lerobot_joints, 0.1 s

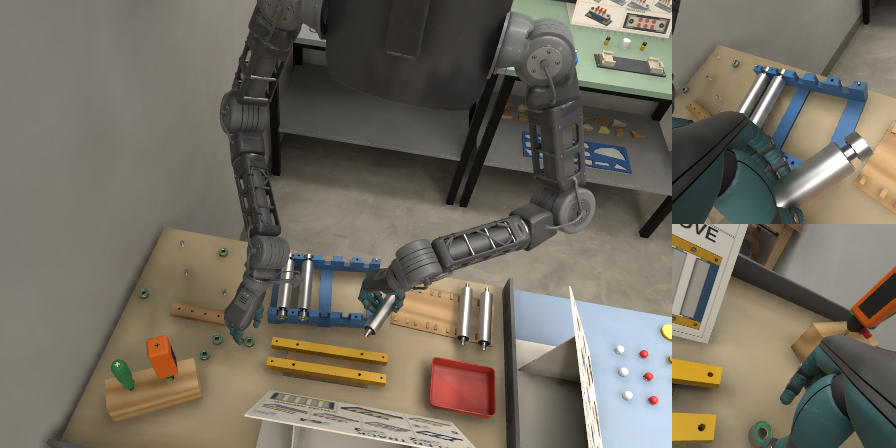R joints 0 23 -36 89 -15 -56 65, 455 -199 59, -1 1 -100, 95 -30 -1, 23, tips 15 21 124, 15 73 125, 7 43 74, -10 40 66. L joints 12 30 -47 108 46 -82 -59, 338 97 167, 10 27 -96, 28 91 29, 26, tips 15 -27 124, 21 -68 125, 4 -68 125, -13 -68 121. Torso joints 660. Base. Camera 981 114 1211, -61 -15 -78, -30 95 6
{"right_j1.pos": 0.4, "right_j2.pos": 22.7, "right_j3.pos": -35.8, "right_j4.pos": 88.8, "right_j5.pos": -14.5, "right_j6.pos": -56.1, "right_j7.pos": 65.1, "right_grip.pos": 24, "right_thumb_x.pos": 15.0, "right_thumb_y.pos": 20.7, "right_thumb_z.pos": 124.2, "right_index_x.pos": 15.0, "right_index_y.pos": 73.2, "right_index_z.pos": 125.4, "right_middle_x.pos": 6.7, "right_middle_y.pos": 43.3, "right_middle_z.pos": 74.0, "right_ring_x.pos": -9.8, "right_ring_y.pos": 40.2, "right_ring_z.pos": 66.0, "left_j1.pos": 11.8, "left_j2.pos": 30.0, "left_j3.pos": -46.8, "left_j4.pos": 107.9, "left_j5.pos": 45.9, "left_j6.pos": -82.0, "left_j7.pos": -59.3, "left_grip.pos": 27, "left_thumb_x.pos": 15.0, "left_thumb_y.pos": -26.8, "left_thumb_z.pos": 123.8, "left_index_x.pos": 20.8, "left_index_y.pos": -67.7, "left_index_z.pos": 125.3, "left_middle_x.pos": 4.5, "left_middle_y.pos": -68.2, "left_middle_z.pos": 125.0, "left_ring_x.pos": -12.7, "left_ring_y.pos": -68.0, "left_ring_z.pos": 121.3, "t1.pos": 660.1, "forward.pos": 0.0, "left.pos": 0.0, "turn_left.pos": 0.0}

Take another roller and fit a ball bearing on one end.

{"right_j1.pos": 0.3, "right_j2.pos": 22.4, "right_j3.pos": -35.8, "right_j4.pos": 88.3, "right_j5.pos": -15.6, "right_j6.pos": -55.9, "right_j7.pos": 65.6, "right_grip.pos": 24, "right_thumb_x.pos": 15.0, "right_thumb_y.pos": 20.5, "right_thumb_z.pos": 124.2, "right_index_x.pos": 15.0, "right_index_y.pos": 73.5, "right_index_z.pos": 125.4, "right_middle_x.pos": 6.7, "right_middle_y.pos": 43.3, "right_middle_z.pos": 73.7, "right_ring_x.pos": -9.8, "right_ring_y.pos": 40.2, "right_ring_z.pos": 66.1, "left_j1.pos": 16.6, "left_j2.pos": 30.7, "left_j3.pos": -51.3, "left_j4.pos": 105.9, "left_j5.pos": 51.2, "left_j6.pos": -85.2, "left_j7.pos": -75.5, "left_grip.pos": 12, "left_thumb_x.pos": 16.0, "left_thumb_y.pos": -47.8, "left_thumb_z.pos": 117.8, "left_index_x.pos": 20.4, "left_index_y.pos": -53.8, "left_index_z.pos": 121.3, "left_middle_x.pos": 4.0, "left_middle_y.pos": -62.3, "left_middle_z.pos": 123.2, "left_ring_x.pos": -12.2, "left_ring_y.pos": -65.2, "left_ring_z.pos": 120.8, "t1.pos": 660.2, "forward.pos": 0.0, "left.pos": 0.0, "turn_left.pos": 0.0}
